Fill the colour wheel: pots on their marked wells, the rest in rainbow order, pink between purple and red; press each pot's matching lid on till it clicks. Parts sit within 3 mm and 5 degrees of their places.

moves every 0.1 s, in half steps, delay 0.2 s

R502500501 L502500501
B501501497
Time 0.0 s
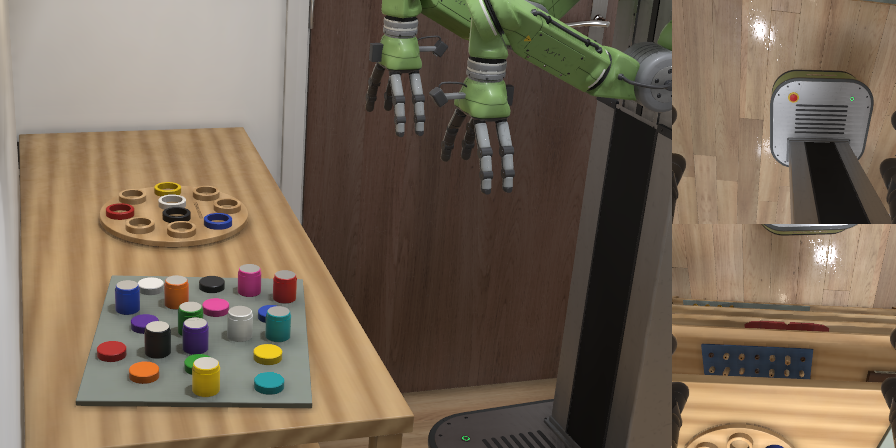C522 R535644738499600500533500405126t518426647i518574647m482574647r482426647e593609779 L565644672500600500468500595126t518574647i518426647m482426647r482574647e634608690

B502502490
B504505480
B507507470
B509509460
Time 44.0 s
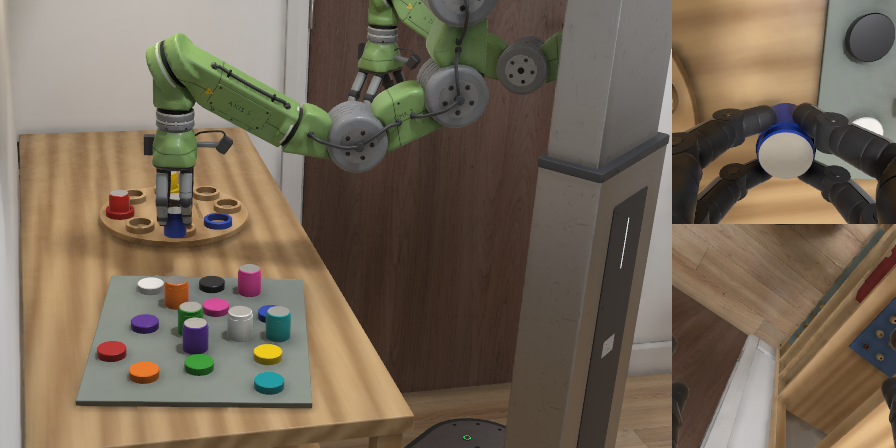C522 R532661795500600500440500420126t518426647i518574647m482574647r482426647e598626770 L445671675499600499506499400009t520512645i518487645m482487645r482515645e516636682

L531498595500506500500
L529498595500506500500
L529496595503506499500t498488494i500520490m500520490r500479490
L530498591503506499500t498486493i500522489m500523488r500477489
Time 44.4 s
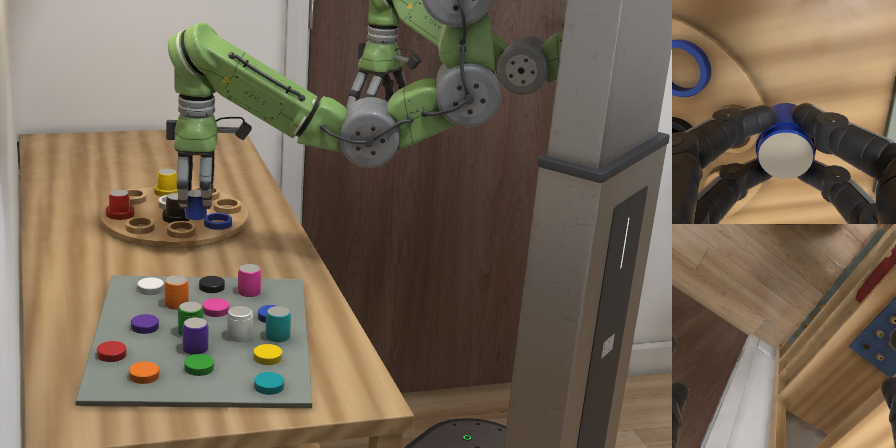C522 R532661795500600500440500420126t518426647i518574647m482574647r482426647e598626770 L451671696499600499502499400009t520512645i518487645m482487645r482515645e523636689

L527504582502506501500t498485493i500524488m500524488r500476488
L521524561502506501500t498487494i500520490m500521490r500479490
L515542538t498486493i500523489m500523488r500477489
L509540518501502498500t498488494i500520490m500520490r500479490
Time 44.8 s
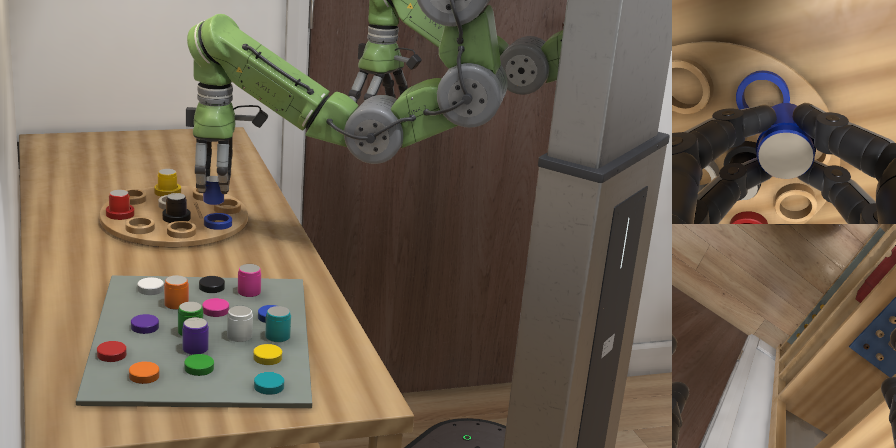C522 R532661795500600500440500420126t518426647i518574647m482574647r482426647e598626770 L456672714499600500498500400009t520512645i518487645m482487645r482515645e526637694

L503528505t498490496i500516493m500517493r500483493
L502514501t498488495i500519491m500519491r500480491
Lt498490496i500516493m500517493r500483493
L503498499
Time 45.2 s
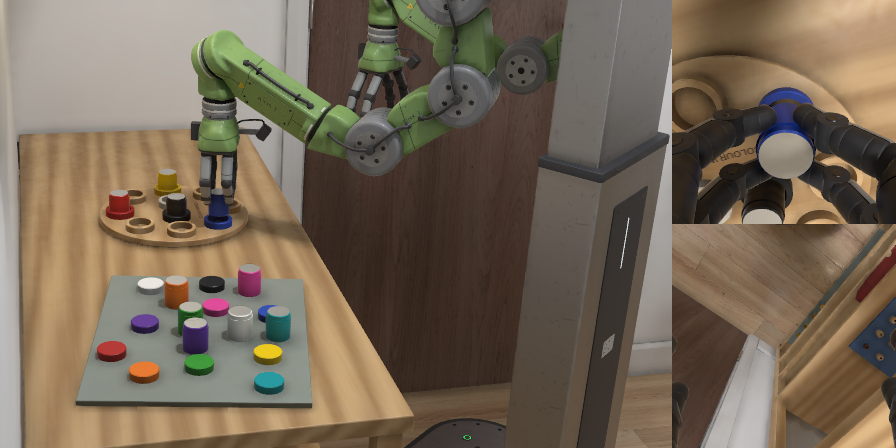C522 R532661795500600500440500420126t518426647i518574647m482574647r482426647e598626770 L457680717501600500496500400010t520513645i518487645m482487646r482515645e527642695

Le514460494
Le514460494
Le514460494
Le514460494
L501498498t498490496m500516493r500484493
Le514458494
Le514458494
Le516458495
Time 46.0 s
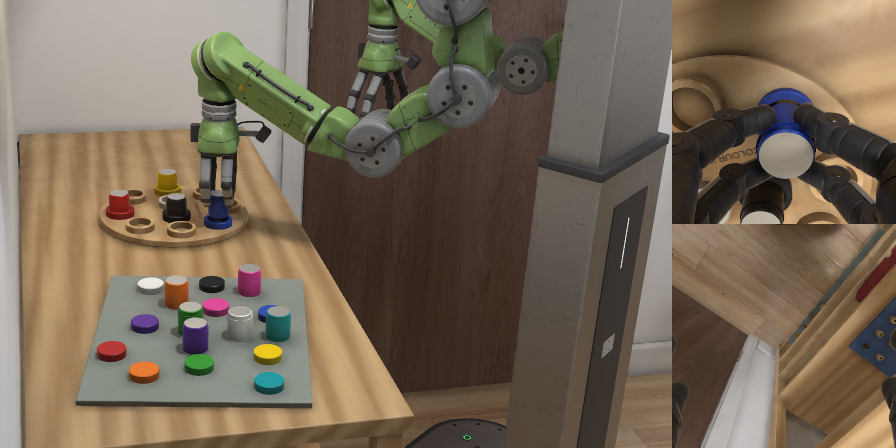C522 R532661795500600500440500420126t518426647i518574647m482574647r482426647e598626770 L457680717500600500496500400010t520513645i518487645m482487646r482515646e527643695

Le516458495
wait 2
L502504501
L502508501
L502516501
L502520501t499493497i500511495m500512495r500488495e505508497
L502518501t500498499i500504499m500504499r500496499e505506497
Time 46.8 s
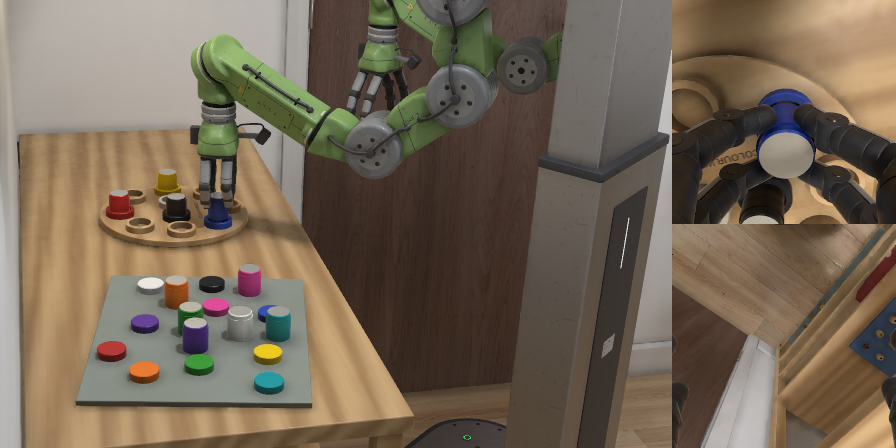C522 R532661795500600500440500420126t518426647i518574647m482574647r482426647e598626770 L457681717500600500496500400010t520513646i518487645m482487646r482515646e527644695

L503510499t500501500i500499500m500499500r500501500e504502499
Lt500501500i500499500r500501500
L503502499t499502500i500498500m500498500r500502500
Lt499503500i500498500m500497500r500502500
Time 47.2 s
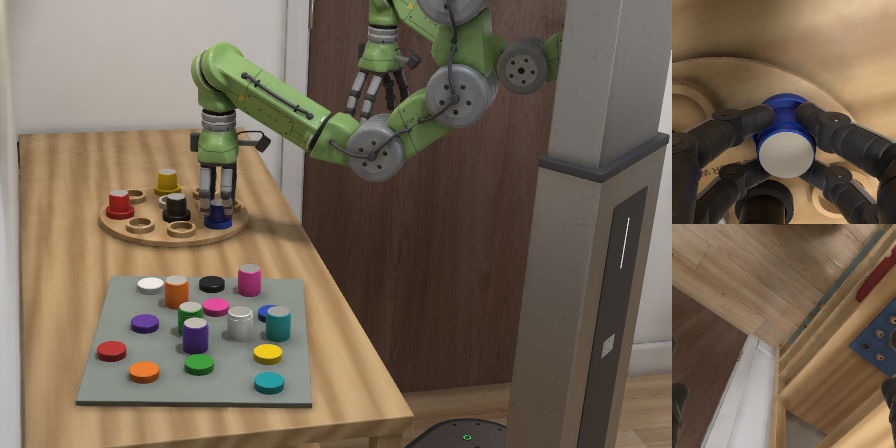C522 R532661795500600500440500420126t518426647i518574647m482574647r482426647e598626770 L457684717500600500496500400012t521514646i518486646m482486646r482516646e528645695

Lt499507500i500494500m500493500r500506500
Lt498514500i500487500m500487500r500512500
Lt498514501i500486501r500514501
Lt499507501i500492501m500493501r500507501
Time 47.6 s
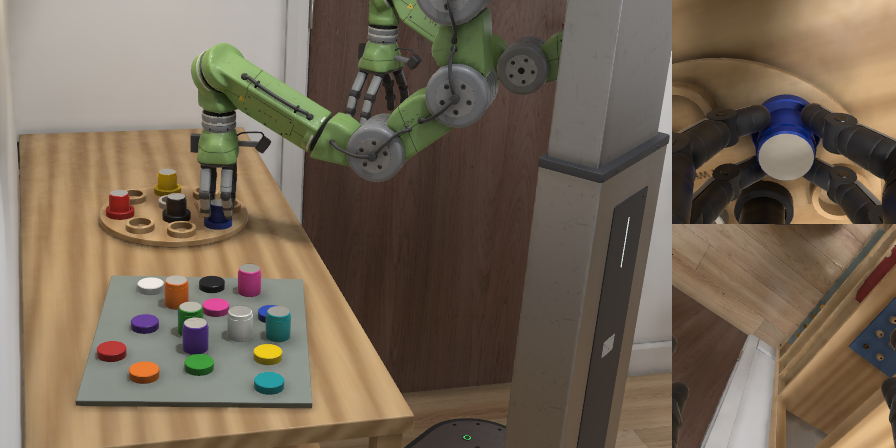C522 R532661795500600500440500420126t518426647i518574647m482574647r482426647e598626770 L457685717500600500496500400021t520519646i518482646m482481646r482520646e528645694

Lt500501501r500501501
L500496500t500498500
L501490498r500498500
L501472498
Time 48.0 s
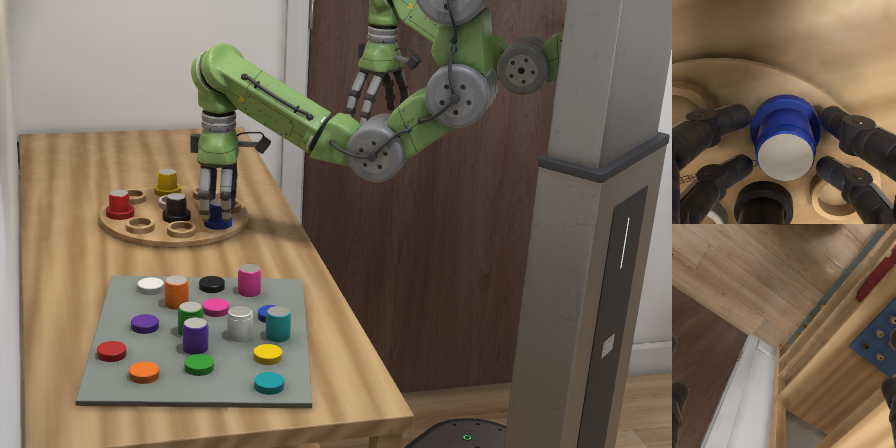C522 R532661795500600500440500420126t518426647i518574647m482574647r482426647e598626770 L457685717500600500496500400041t518529647i518472646m482472647r482529647e528645694

L503452499
L502440494
L502444482500498500500
L498464453500494500500
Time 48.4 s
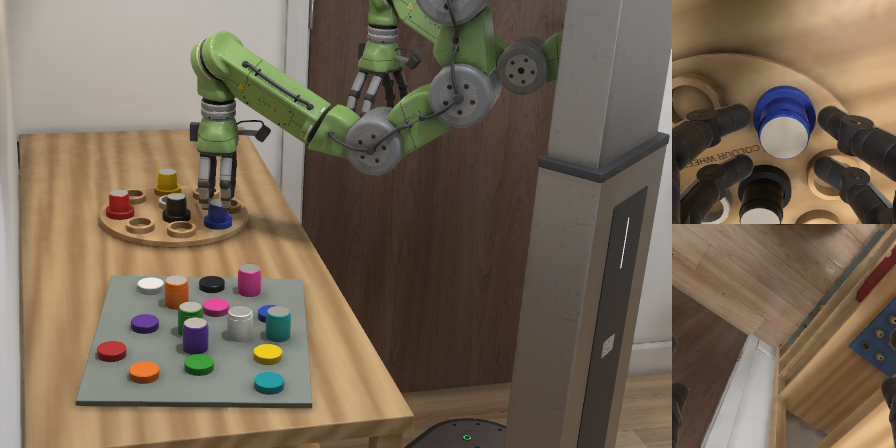C522 R532661795500600500440500420126t518426647i518574647m482574647r482426647e598626770 L457678717500600500496500400040t518528646i518472647m482472647r482528647e527642695

L496482424500492500500
L499494403500492500500
L502498392500492500500
L506498387498492499500
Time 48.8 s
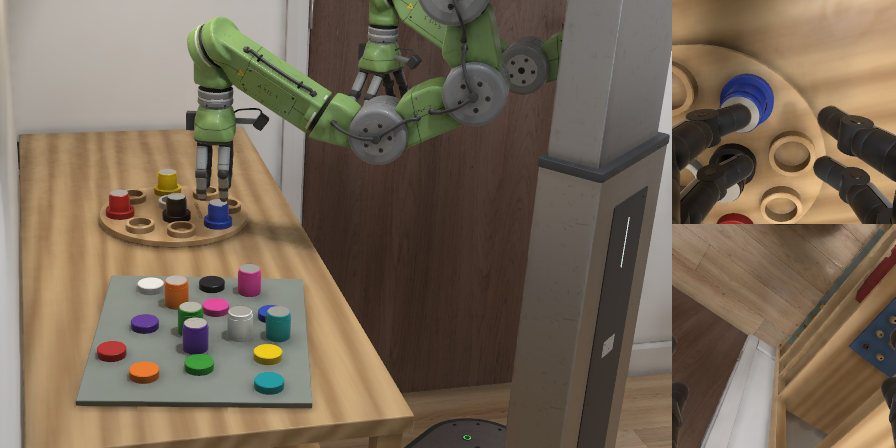C522 R532661795500600500440500420126t518426647i518574647m482574647r482426647e598626770 L456671705500600501500501400040t518528646i518472647m482472647r482528647e527636692

L508498385498490499500
L510500386498490499500
L513500385497490501500
L516500388497492501500
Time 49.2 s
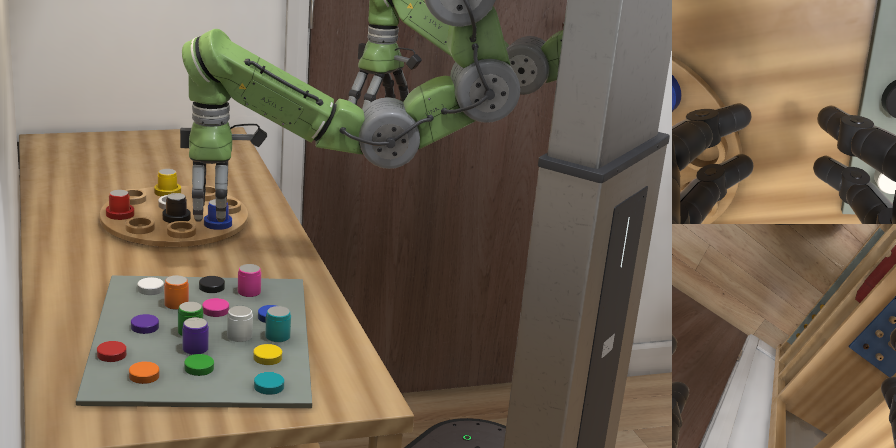C522 R532661795500600500440500420126t518426647i518574647m482574647r482426647e598626770 L457671682500600501507501400040t518528646i518472647m482472647r482528647e530636686

L520498389498492499500
L526496391498492499500
L530496390498490499500
L532496391498490499500
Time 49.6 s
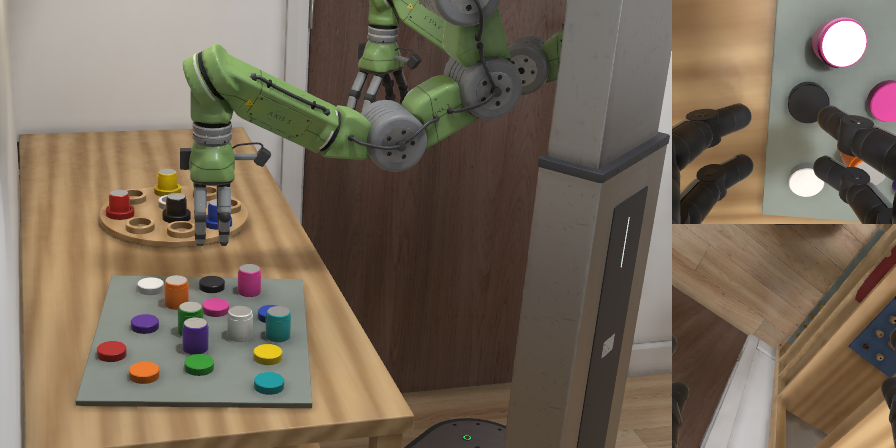C522 R532661795500600500440500420126t518426647i518574647m482574647r482426647e598626770 L460671661500600501512501401040t518528646i518472647m482472647r482528647e530635680

L534496391498490499500
L538500392497492501500
L539506395497492501500
L537514409498490499500
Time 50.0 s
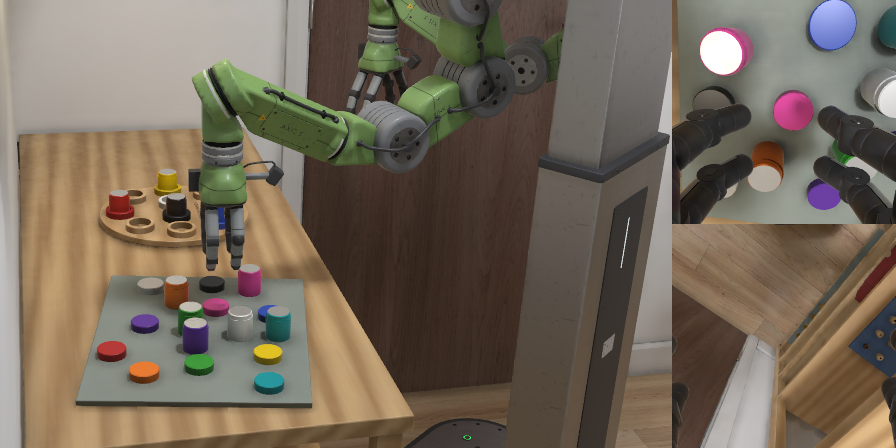C522 R532661795500600500440500420126t518426647i518574647m482574647r482426647e598626770 L467671635500600501520501402040t518528646i518472647m482472647r482528647e530633674

L531522432498492499500
L520524462498494499500
L509520484
hold
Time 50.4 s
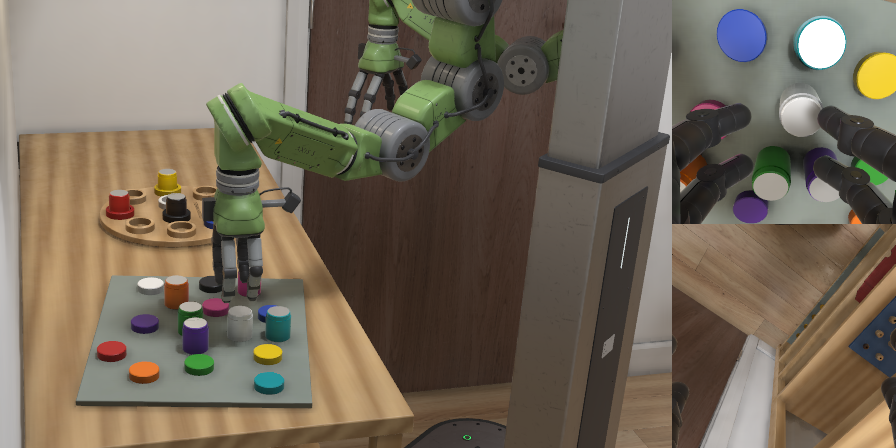C522 R532661795500600500440500420126t518426647i518574647m482574647r482426647e598626770 L474675618500600501525501403040t518528646i518472647m482472647r482528647e529634667

L502502501
Le511454512
Le512456510
hold
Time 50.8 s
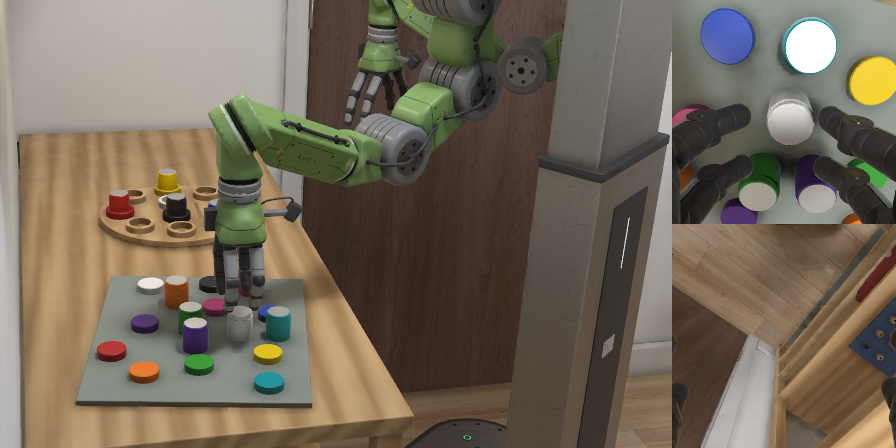C522 R532661795500600500440500420126t518426647i518574647m482574647r482426647e598626770 L474677617500600501526501403040t518528646i518472647m482472647r482528647e529636666

hold
L503514497
L504530493t500498500i500503500m500503500r500497500
L504538495t500497500i500505499m500506499r500494499
L504534499t500491498i500513497m500514496r500486496
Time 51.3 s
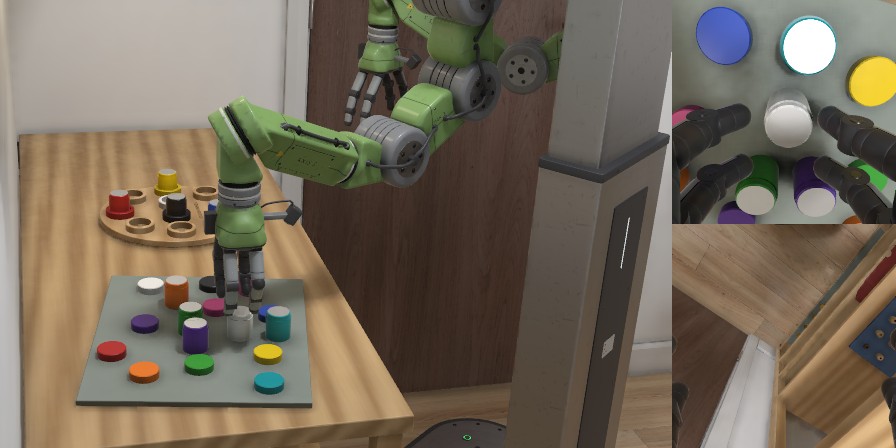C522 R532661795500600500440500420126t518426647i518574647m482574647r482426647e598626770 L474678616500600500526500403040t518528646i518472647m482472647r482528647e529636666

L504522501t500497500i500503500m500504500r500496500
L502510501t500493501i500506501m500506501r500494501
Lt500492501m500501502r500499502
Lt500496501m500504501r500496501
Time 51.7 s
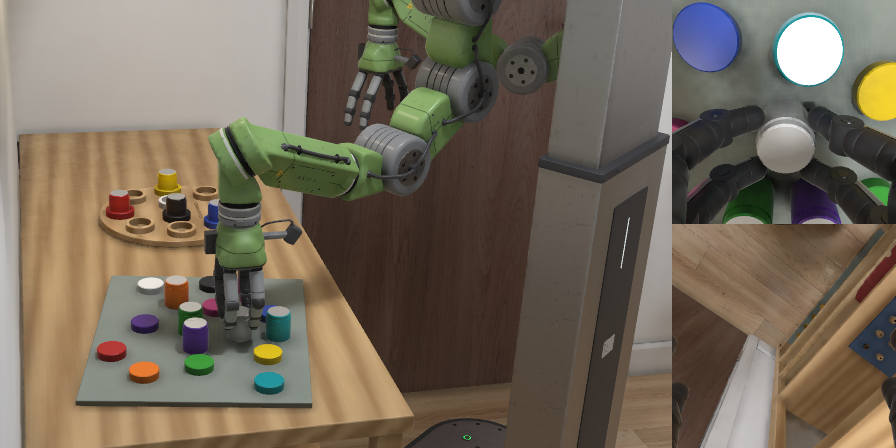C522 R532661795500600500440500420126t518426647i518574647m482574647r482426647e598626770 L474685615500600501526501404026t518522646i518480645m482481645r482519645e530640666

Lt500495500i500505500m500505500r500495500
Lt500494498i500509497m500509497r500492497
L502494501t500486494i500519492m500519492r500482492
L503476505500502500500t500485493i500520491m500520490r500481491
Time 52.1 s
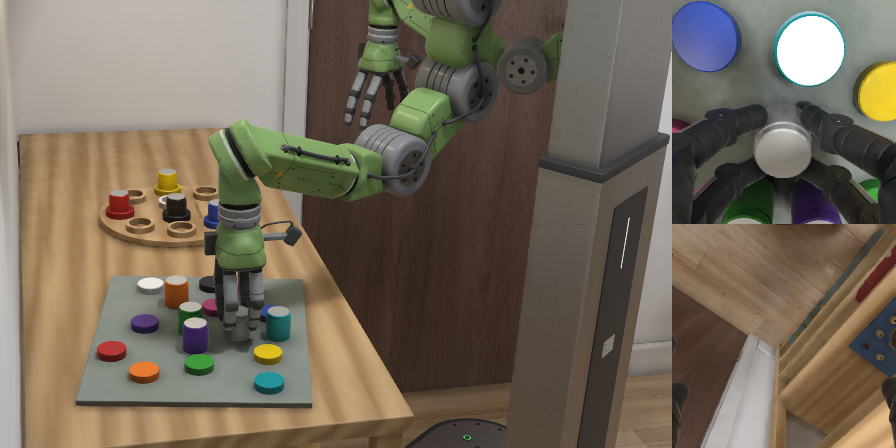C522 R532661795500600500440500420126t518426647i518574647m482574647r482426647e598626770 L474685615500600501526500403018t518516647i518482647m482483647r482516647e530640666

L502452513499506502500t500487494i500517492m500517492r500484493
L491432541499514502500i500517493m500516493
L481428569500522500500t499486493i500520491m500519491r500481491
L471442594501526498500t499483492i500523489m500523489r500478489
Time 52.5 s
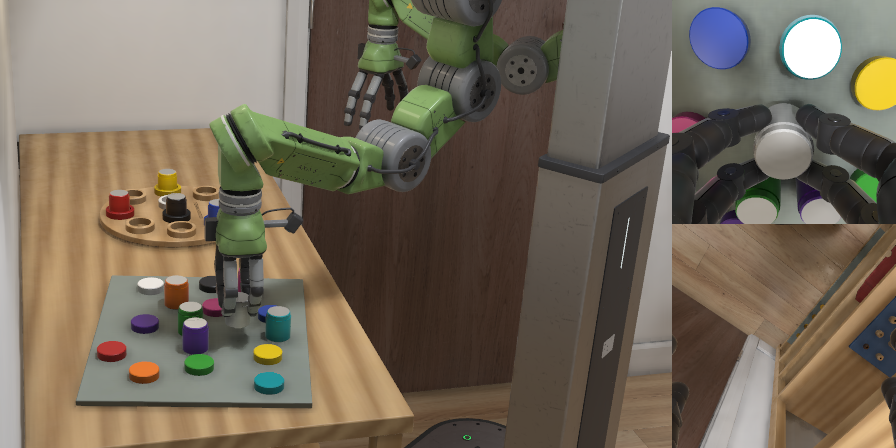C522 R532661795500600500440500420126t518426647i518574647m482574647r482426647e598626770 L474679617499600500523500403014t519514646i518485646m482486646r482514646e530638667

L467466605501526498500t499481491i500526487m500526487r500475487
L466486611503526499500t499481490i500528486m500527486r500474487
L466494611502526501500
L466498611502528501500
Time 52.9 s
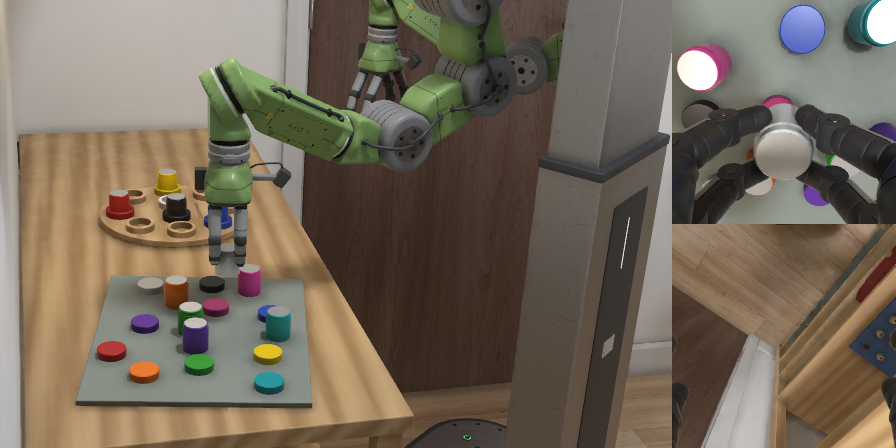C522 R532661795500600500440500420126t518426647i518574647m482574647r482426647e598626770 L468669637500600499505499400013t519514646i518485645m482486645r482513645e531633673

L466500609502528501500
L468502609502526501500
L468504609502526501500t499480490i500529485m500528485
L466502609502526501500
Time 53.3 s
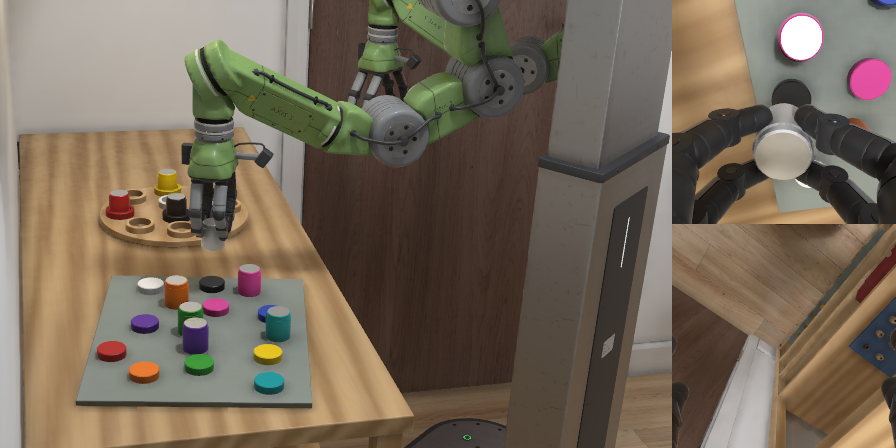C522 R532661795500600500440500420126t518426647i518574647m482574647r482426647e598626770 L460669660500600499486499401013t519513645i518485645m482486645r482513645e531633680

L464500608502526501500
L464498610502526501500
L464498610502526501500
L464496608502526501500
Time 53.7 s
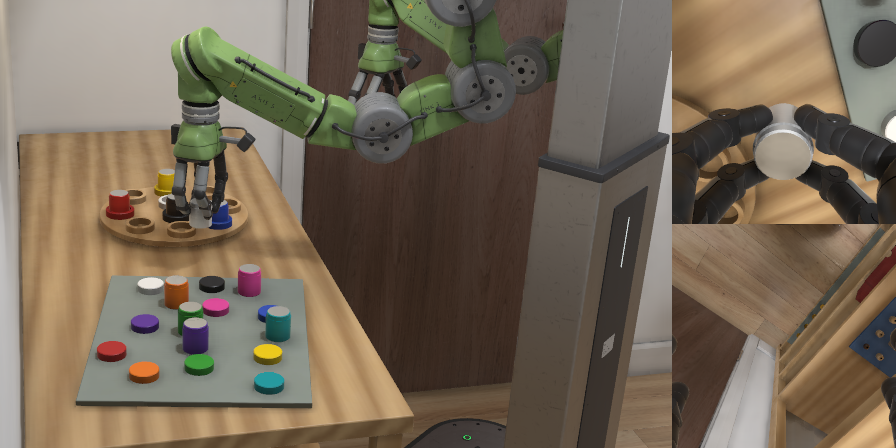C522 R532661795500600500440500420126t518426647i518574647m482574647r482426647e598626770 L452669683500600499467500405012t519513645i518485645m482486645r482513645e526633685

L464494610502528501500
L466494611502528501500
L467494613501526503500
L465494613501526503500
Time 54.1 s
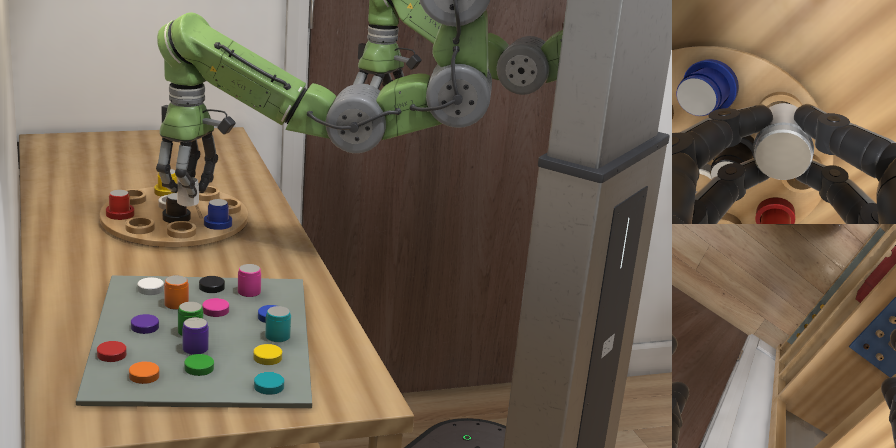C522 R532661795500600500440500420126t518426647i518574647m482574647r482426647e598626770 L444669706501600499450500414012t519513645i518485645m482486645r482513645e518632692

L464494608502526501500
L470500591504526501500
L477512573503524503500t498481491i501528486m501527486r501475488
L486534544501516503500
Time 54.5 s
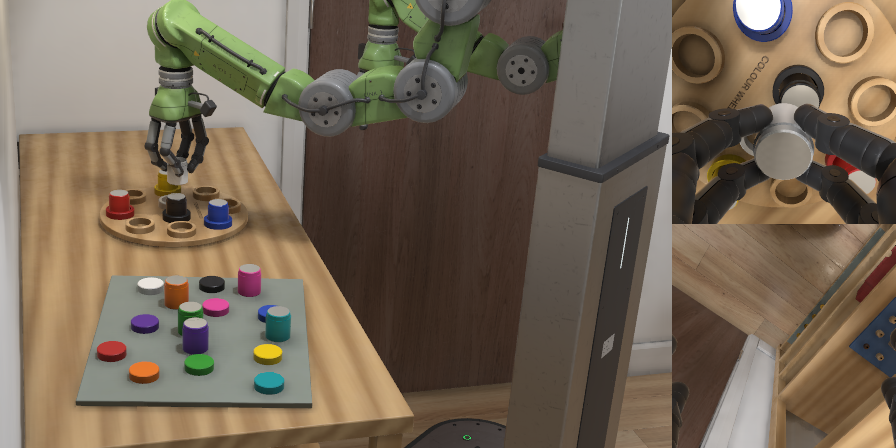C522 R532661795500600500440500420126t518426647i518574647m482574647r482426647e598626770 L437669729501600499434500425012t520513645i518485645m482486645r482513645e507629702

L494548519501508503500
L499546504
L501532498i501527486m501526486r501475488
L501516496
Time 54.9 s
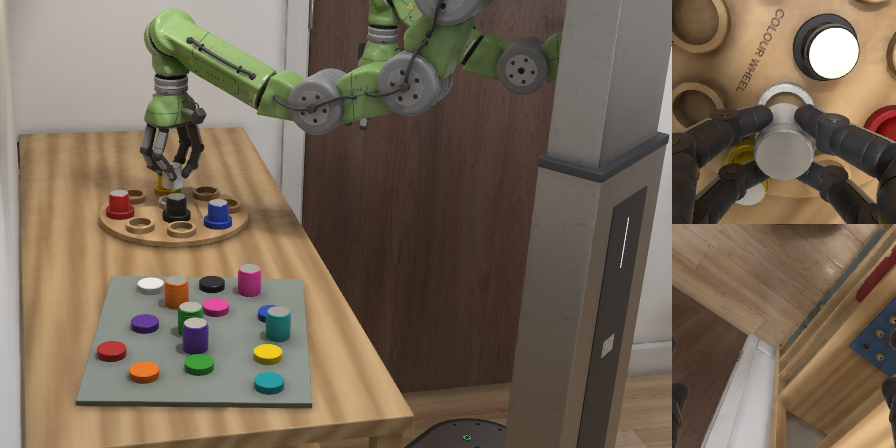C522 R532661795500600500440500420126t518426647i518574647m482574647r482426647e598626770 L434677738501600500427500432012t519513645i518485645m482487645r482513645e503630708

Lt498487494i501519491m501518492r501483493
Lt498488495i501518492m501517493r501484494
Li501519492m501517492r501484493
Li501519492m501518492r501483493
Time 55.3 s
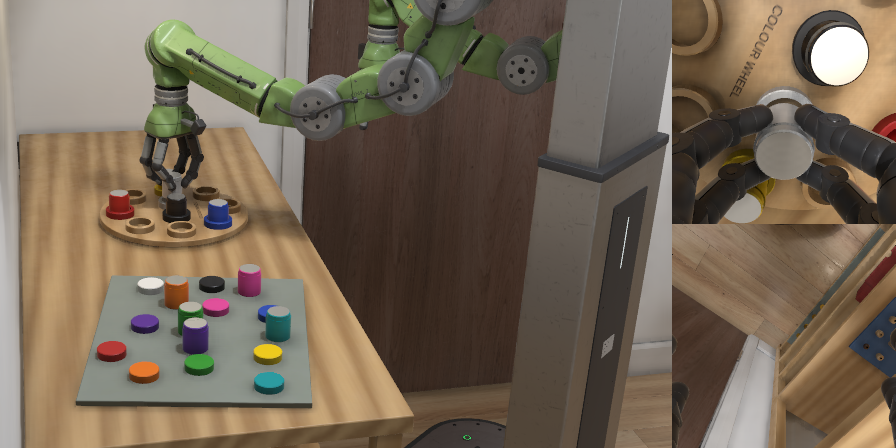C522 R532661795500600500440500420126t518426647i518574647m482574647r482426647e598626770 L434680738500600500427500432013t519514646i518485645m482486645r482514645e504633707

L503502499i502518492m502518492r502483493
L503510499i502518492m502517492r502484493
L503518499i502518492m502517492r502484493
L502520501t499490496i501514494m501513494r501488495
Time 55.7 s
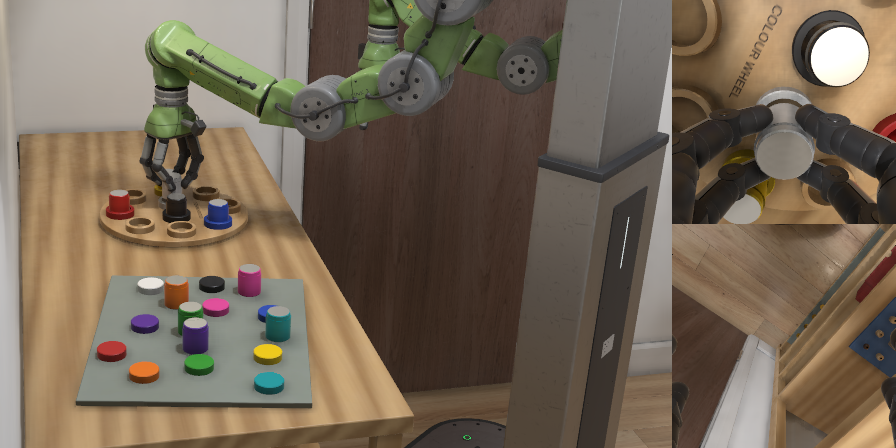C522 R532661795500600500440500420126t518426647i518574647m482574647r482426647e598626770 L434680737500600500427500432013t519514646i518485645m482486646r482514646e504633707

L502516501t500497499i500505499m500505499r500496499
L502510501t500501500i500499500m500499500r500501500
Lt500501500i500499500m500499500r500501500
Lt499502500i500498500m500498500r500502500
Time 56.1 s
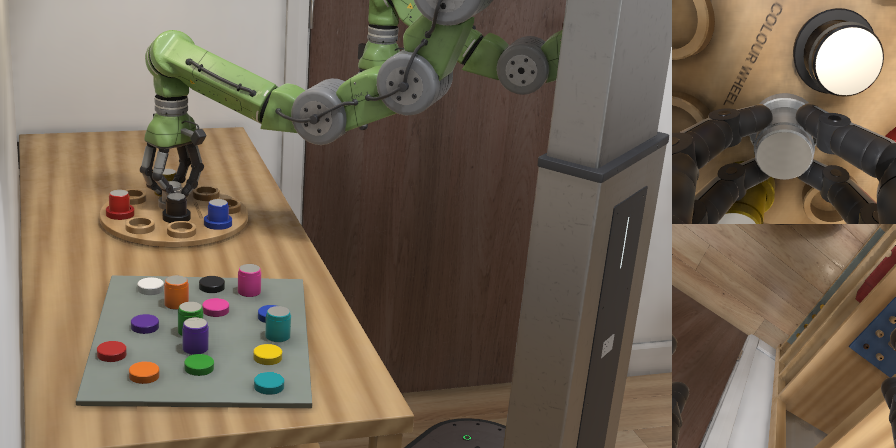C522 R532661795500600500440500420126t518426647i518574647m482574647r482426647e598626770 L434684737500600500427500432014t520515646i518484646m482486646r482515646e505634707

Lt499502500i500498500m500498500r500502500
Lt499506500i500494500m500494500r500506500
Lt499512500i500488500m500488500r500512500
Lt499512500m500488500
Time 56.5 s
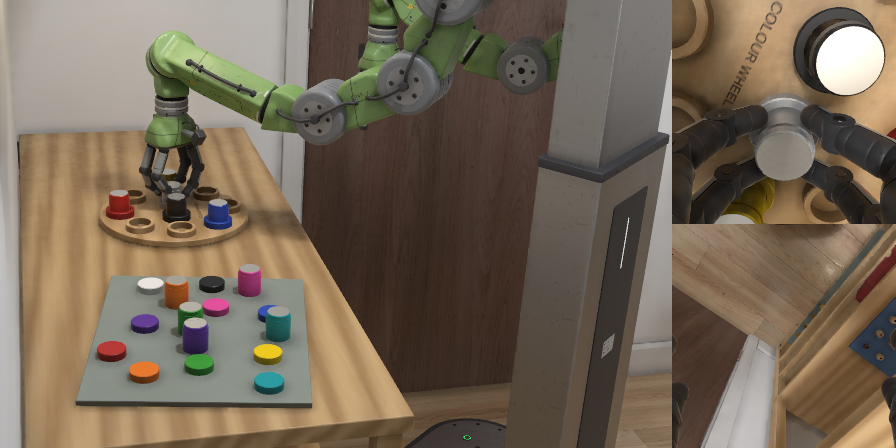C522 R532661795500600500440500420126t518426647i518574647m482574647r482426647e598626770 L434685738500600500427500432020t519517646i518482646m482483646r482517646e505634707

Lt500506500i500494500m500493500r500507500
hold
L503496499
L503484499
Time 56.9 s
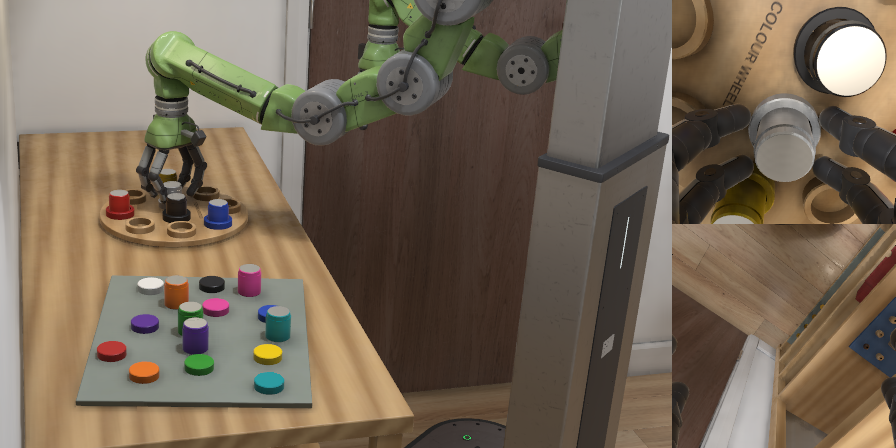C522 R532661795500600500440500420126t518426647i518574647m482574647r482426647e598626770 L434685738500600500427500432041t518529646i518472646m482472646r482528646e505634707

L503464499i500501501m500500501r500499501
L502450501
L502450501
L504462493500498500500
